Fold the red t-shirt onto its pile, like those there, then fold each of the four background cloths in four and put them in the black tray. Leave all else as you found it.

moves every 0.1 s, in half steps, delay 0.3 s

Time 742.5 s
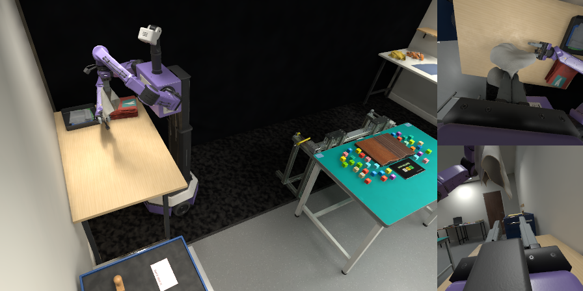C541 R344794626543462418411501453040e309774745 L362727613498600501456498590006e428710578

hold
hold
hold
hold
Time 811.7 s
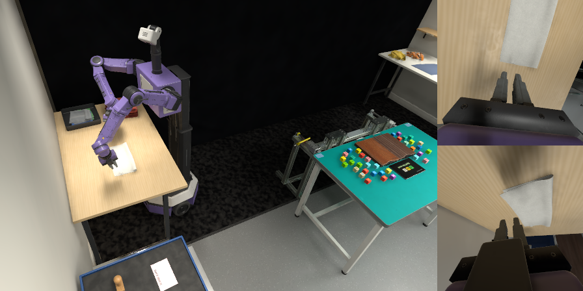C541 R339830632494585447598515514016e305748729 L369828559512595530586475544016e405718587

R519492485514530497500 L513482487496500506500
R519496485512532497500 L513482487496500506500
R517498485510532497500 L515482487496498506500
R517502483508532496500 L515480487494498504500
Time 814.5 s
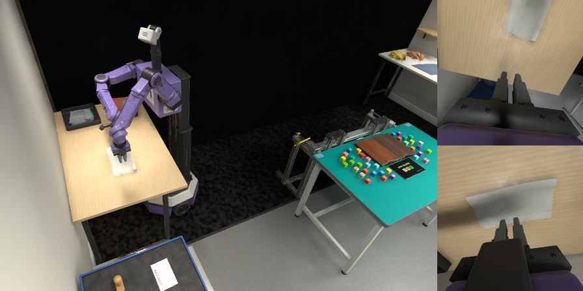C541 R365828610500600501542501409016e327756681 L389801545496599509585499552016e428693595

R500524498
R500536498
R498544498
R498554498
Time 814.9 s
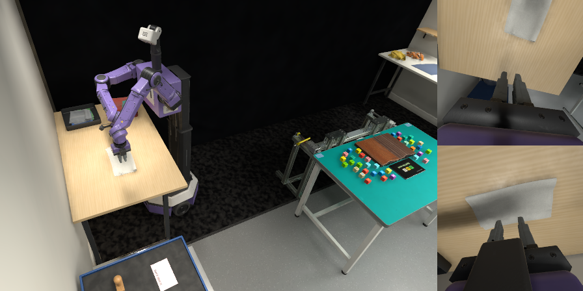C541 R365829610500600501542501409056e327757681 L389801545496600509585499552016e428693595

R498560498
R498564496
R500564496
R500564496
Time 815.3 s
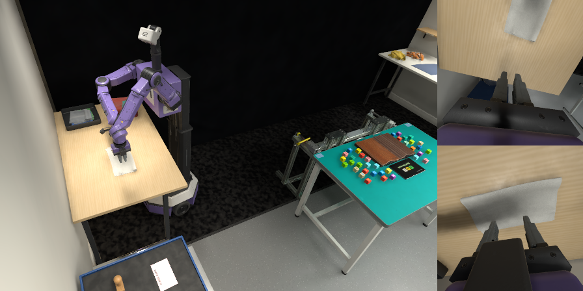C541 R365837609500600501542501409056e328762680 L389801545496600509585499552016e428693595

R500564498
R498566498
R500564500
R500560500
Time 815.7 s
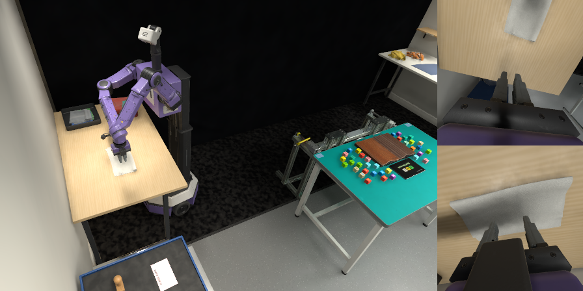C541 R365847608500600501542501409056e331767679 L389801545496600509585499552016e428693595

R498554500
R498544500
R498534500
R498522500
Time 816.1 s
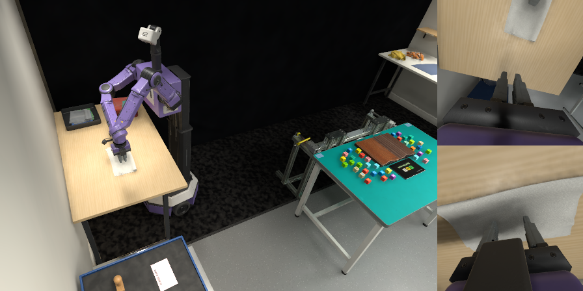C541 R364857608500600501542501409056e334773679 L389801545496600509585499552016e428693595

hold
hold
hold
R500514500500500500497
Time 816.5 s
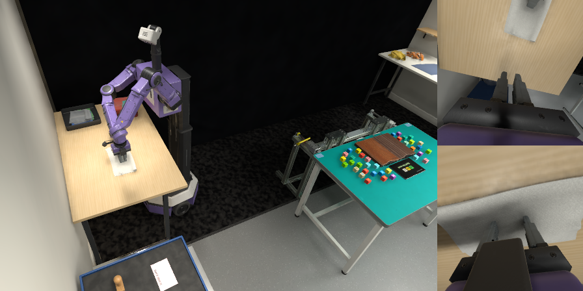C541 R364860608500600501542500409056e334774679 L390800546496600509585499552016e428693595

hold
R500514502500500500497
hold
R498514502502500500497
hold
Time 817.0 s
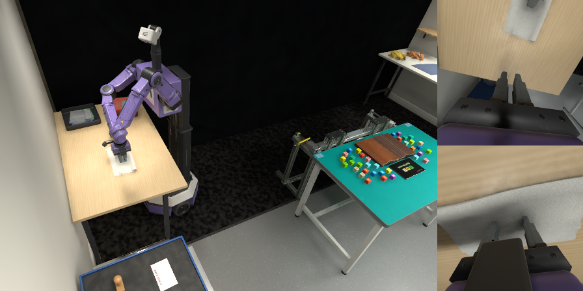C541 R364860608500600500542500409051e334774679 L390801546496600509585499552016e428693595

R500514502500500500497
hold
R498514502500500500497
hold
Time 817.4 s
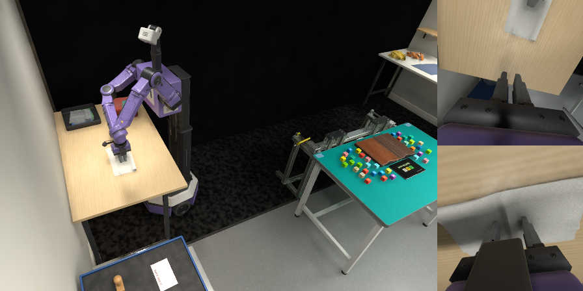C541 R364860608500600501542501409046e334774679 L390801545496600509585499552016e428693595

R500514500502500500497
hold
R500514502500500500497
R500514502500500500500
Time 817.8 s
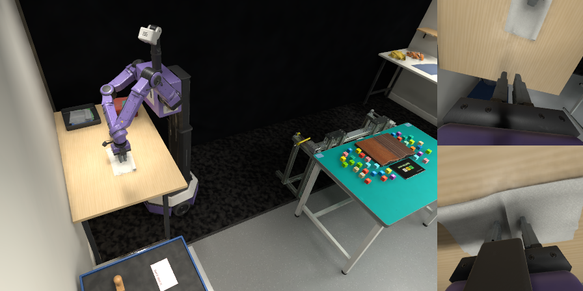C541 R364860608500600500542500409041e334774679 L390801545496600509585499552016e428693595

R498514502500500500497
hold
R498514502502500500497
hold
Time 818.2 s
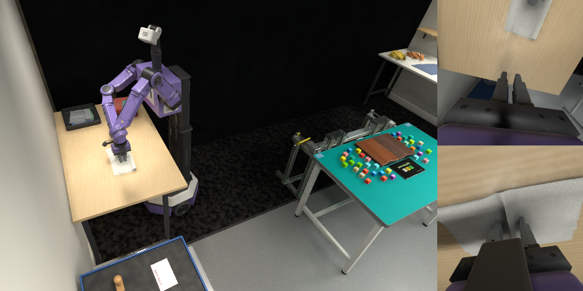C541 R364860608500600500542500409035e334774679 L389801545496600509585499552016e428693595

R500514502502500500497
hold
R500514502500500500497
hold
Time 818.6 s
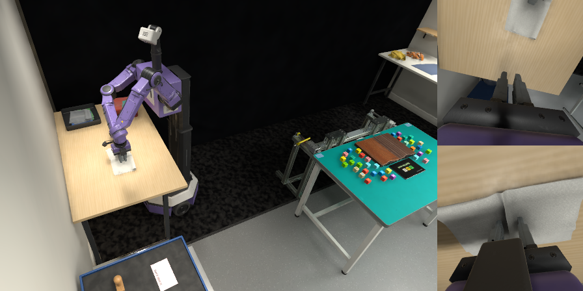C541 R364860608500600501542501409030e334774679 L390801545496600509585499552016e428693595

R500514502500500500497
hold
R500514502502500500497
hold
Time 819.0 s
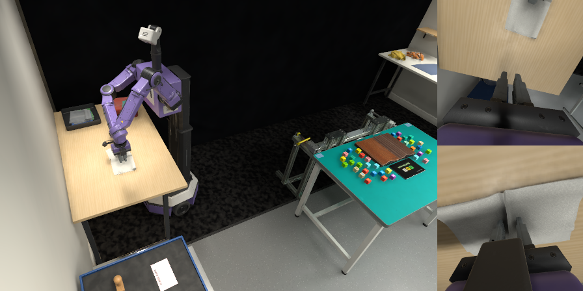C541 R364860608500600500542500409025e334774679 L389801545496600509585499552016e428693595

R498514502502500500497
hold
R498514502500500500497
hold
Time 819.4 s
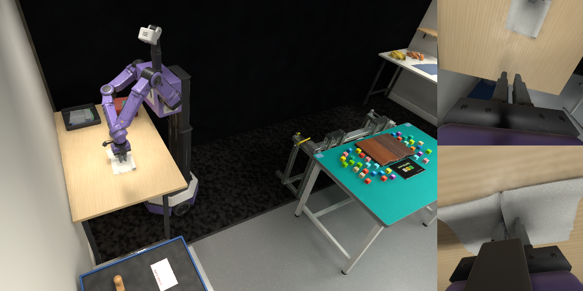C541 R364860608500600500542501409021e334774679 L390801545496600509585499552016e428693595

R498514502500500500497
hold
R500514502502500500497
hold
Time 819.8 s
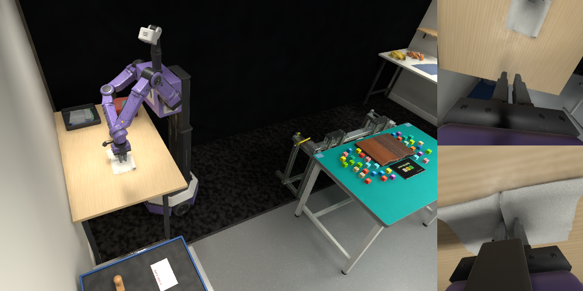C541 R364860608500600500543500410017e334774679 L390801545496600509585499552016e428693595

R500514504502500500497
hold
R498514504502502500497
hold
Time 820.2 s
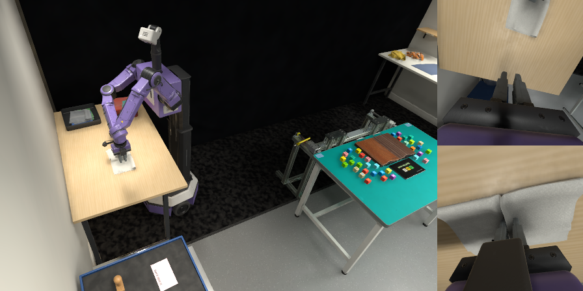C541 R364860608500600500543500410013e334774679 L390801545496600509585499552016e428693595

R498514502502500500497
hold
R500514502500500500500
hold
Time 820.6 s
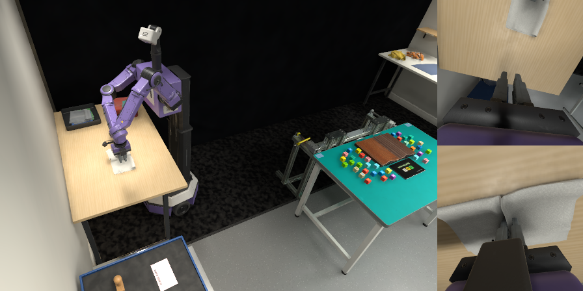C541 R364860608500600501542501409008e334774679 L390801545496600509585499552016e428693595

hold
hold
hold
hold
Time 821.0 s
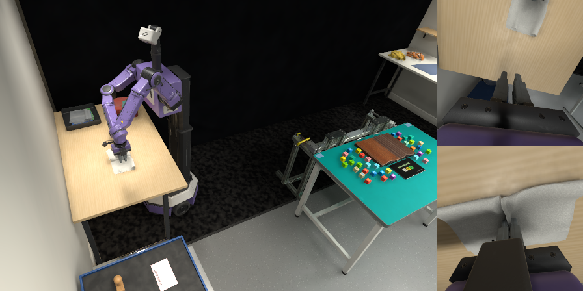C541 R364860608500600500542500409008e334774679 L389801545496600509585499552016e428693595

hold
hold
hold
hold
hold
R500514502502500500505
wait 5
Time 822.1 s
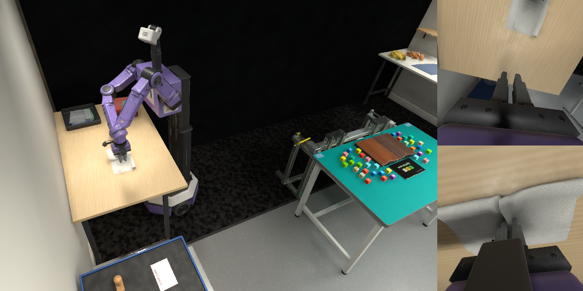C541 R364860608500600501542501409012e335774679 L389801545496600509585499552016e428693595

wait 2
R500508502
R500502502
R500498500
R500494498
hold
R500500500
hold
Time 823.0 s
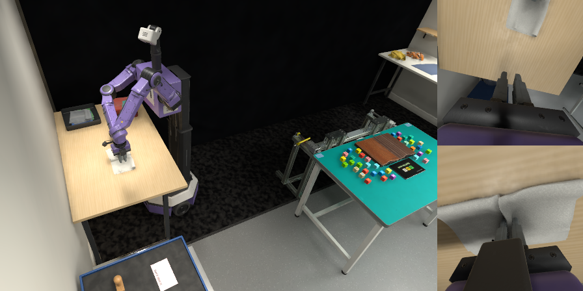C541 R364859608500600501542501409013e334774679 L389801545496599509585499552016e428693595

hold
hold
R500506500500500500497
hold
R500506500500500500497
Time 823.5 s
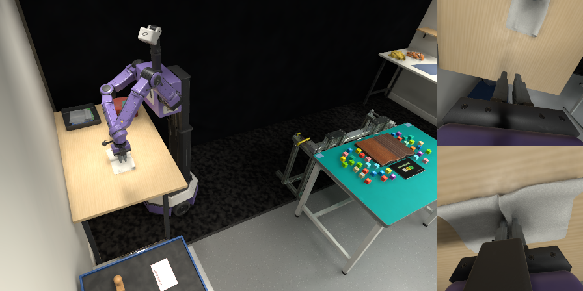C541 R364858608500600501542501409013e334773679 L389801545496600509585499552016e428693595

hold
R500506500500500500497
hold
hold
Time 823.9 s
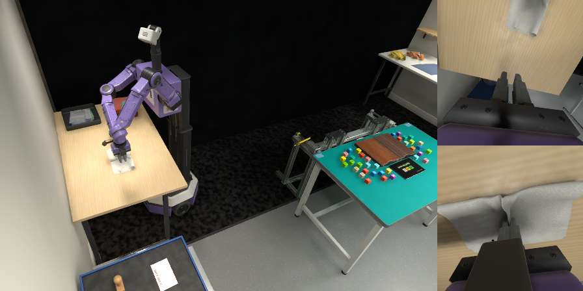C541 R364858608500600501542501409005e334773678 L389801545496600509585499552016e428693595

R500506502500500500508
hold
hold
R500506500
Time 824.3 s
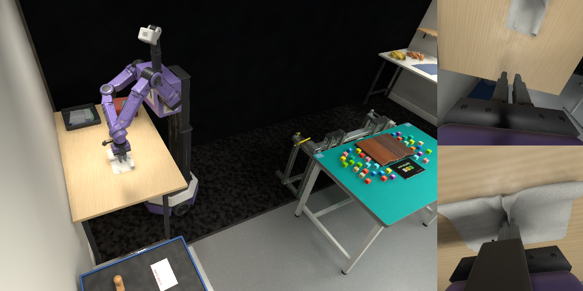C541 R364858608500600501542501409004e334773678 L389801545496600509585499552016e428693595

hold
hold
hold
R500506500500500500490
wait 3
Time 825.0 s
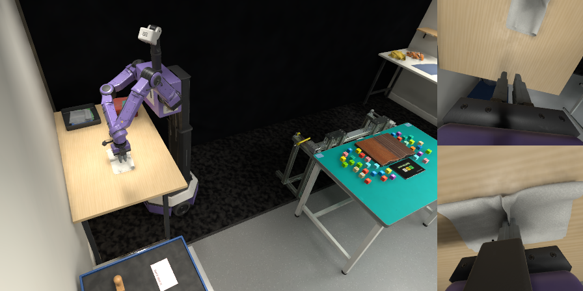C541 R364858608500600501542501409004e334773678 L389801545496600509585499552016e428693595

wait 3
R500498500
R500488500
R500476500
R500466500
R500456500
R500448500
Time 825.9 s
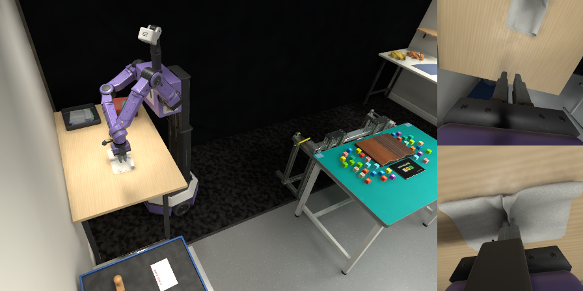C541 R364856608499600501542501409004e333772679 L389801545496600509585499552016e428693595

R502444500
R502444500
R500444498
R498446500
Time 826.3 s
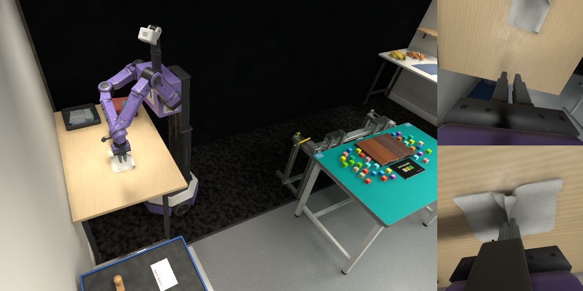C541 R364847608499600501542501409004e331766679 L389801545496600509585499552016e428693595

R496446500
R498444502
R498444502
R498444504
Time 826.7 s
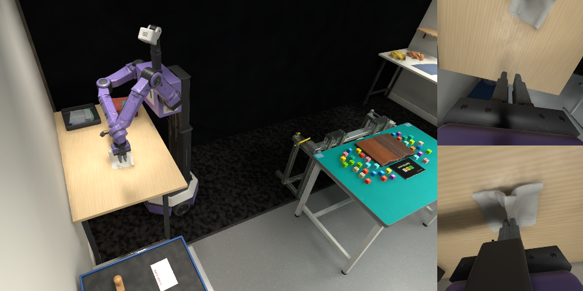C541 R364836608499600501542501409004e329760679 L389801545496599509585499552016e428693595

R496448502
R496456504
R498466502
R498476502
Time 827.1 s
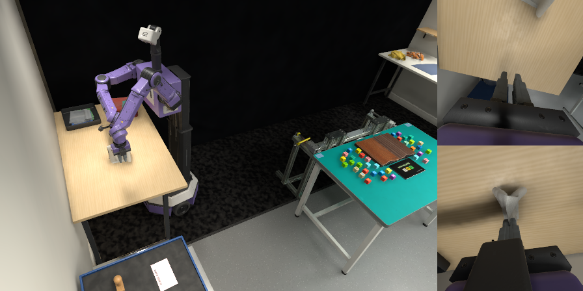C541 R364826608500600501542501409004e327754680 L389801545496599509585499552016e428693595

R500488502
hold
hold
hold
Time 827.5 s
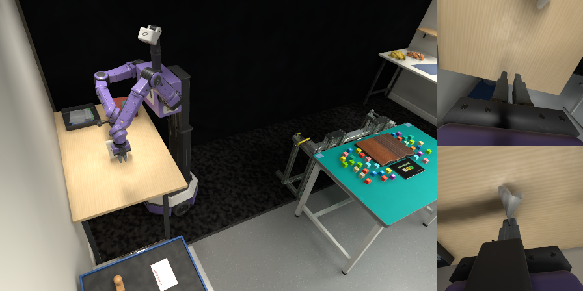C541 R363819608500600501542501409004e327751680 L389801545496600509585499552016e428693595

hold
hold
hold
hold
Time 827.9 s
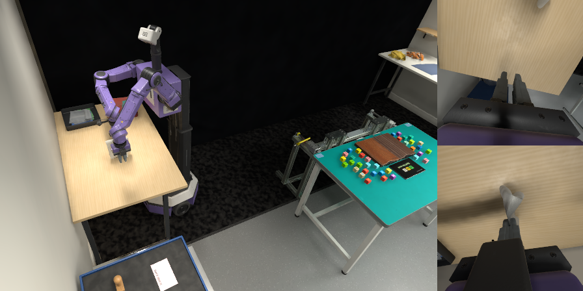C541 R363818609500600501542501409004e327751681 L389801545496600509585499552016e428693595

hold
hold
hold
hold
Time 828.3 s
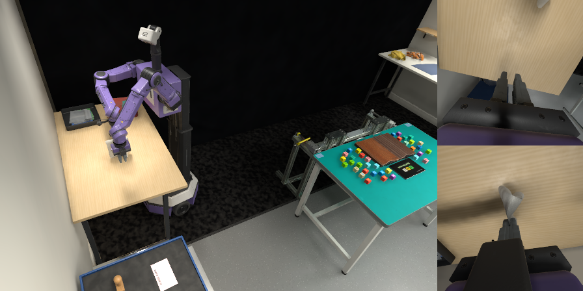C541 R363818609500600501542501409004e327751680 L389801545496600509585499552016e428693595

hold
hold
hold
hold
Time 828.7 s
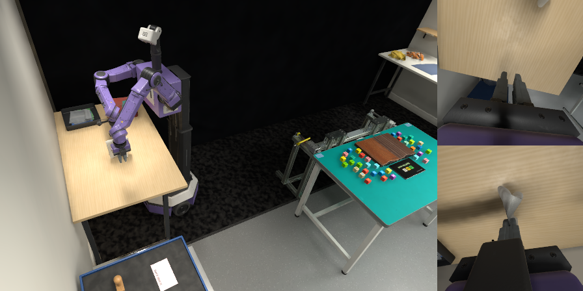C541 R363818609500600501542501409004e327751680 L389801545496600509585499552016e428693595

hold
hold
hold
hold
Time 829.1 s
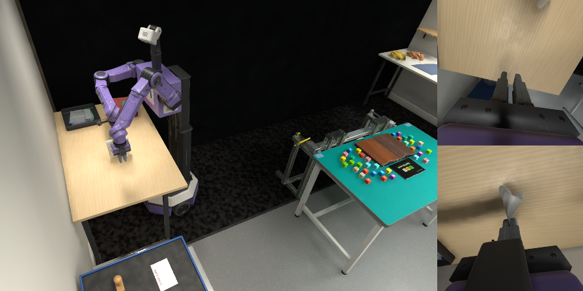C541 R363818609500600501542501409004e327751680 L389801545496600509585499552016e428693595

hold
hold
hold
hold
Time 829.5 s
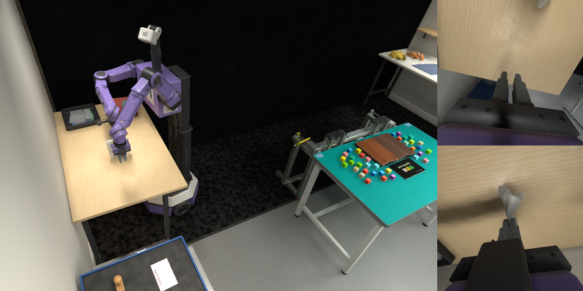C541 R363818609500600501542501409004e327751680 L389801545496600509585499552016e428693595

hold
hold
hold
hold
hold
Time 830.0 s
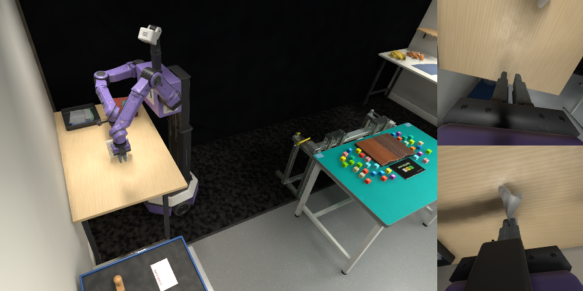C541 R363818609500600501542501409004e327751680 L389801545496600509585499552016e428693595

R490504503
R480504509
R467504516
R457504524500498500500
R446504529
R438502531500496500500
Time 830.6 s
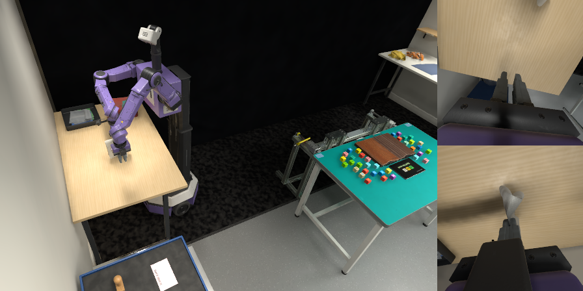C541 R360818610500600501542501409004e325751682 L389801545496599509585499552016e428693595

R436502533
R436502533
R436504535500498500500
R438504535
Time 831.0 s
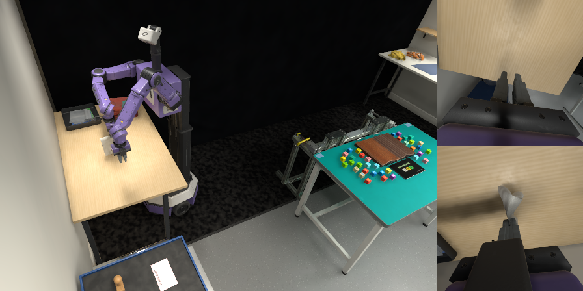C541 R350817615500600501544501410004e319750690 L389801545496599509585499552016e428693595

R440504537
R440504537
R440504539
R440506539500498500500
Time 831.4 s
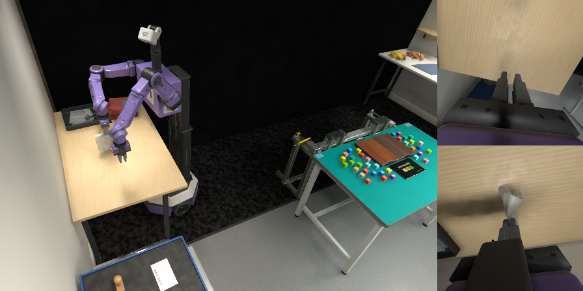C541 R339817621500600501545501411004e314749698 L389801545496599509585499552016e428693595

R440506539
R440506539
R438506539
R440508541
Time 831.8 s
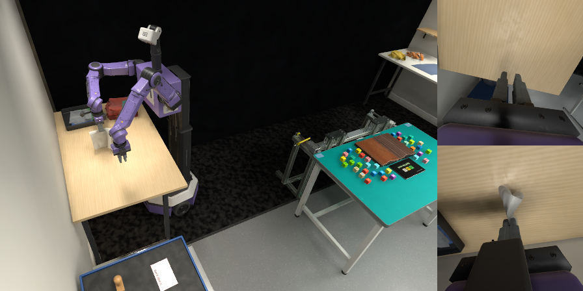C541 R329817628500600500546500411004e310748707 L389801545496599509585499552016e428693595

R440510541
R442510541
R440508541
R440508543
